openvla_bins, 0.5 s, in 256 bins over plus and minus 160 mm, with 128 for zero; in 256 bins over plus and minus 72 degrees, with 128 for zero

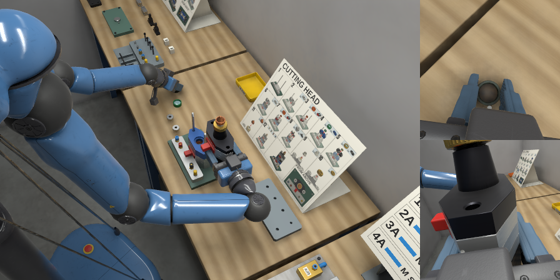R 22 16 1101, -43 -70 57, 90 -34 26, 60. L -138 -222 1545, 37 5 93, 82 45 -35, 32. Base. Camera 1105, 0 -62 -79

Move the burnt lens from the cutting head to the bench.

128 128 128 128 128 128 137 128 128 129 128 128 128 127 128 128 128
